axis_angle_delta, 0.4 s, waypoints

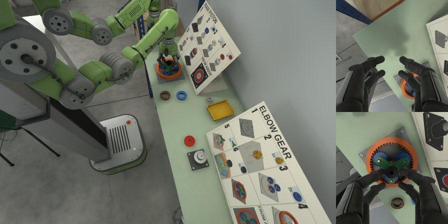R 500 80 78, 0 0 -100, 85 -52 0, 30, tips 19 -23 146, 18 24 146, -18 22 147, -18 -23 146. L 488 271 97, 0 0 -100, 82 -57 0, 32, tips 18 24 147, 18 -24 147, -18 -24 147, -18 23 147. Base. Camera 288 -534 727, 16 44 -88, 95 -32 1

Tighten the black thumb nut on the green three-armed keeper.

right position: -0.7 0.9 -0.1; rotation: 0.00 0.00 -1.00 36.6; gripper: 1.6; thumb: 0.0 0.9 -0.1; index: 0.0 -1.1 -0.2; middle: 0.0 -1.0 -0.2; ring: 0.0 1.2 -0.2
left position: 0.0 0.0 0.0; rotation: 0.99 -0.09 0.04 0.1; gripper: 3.2; thumb: 0.0 0.1 0.0; index: 0.0 0.0 0.0; middle: 0.0 0.0 0.0; ring: 0.0 0.0 0.0
base: 0.0 0.0 0.0
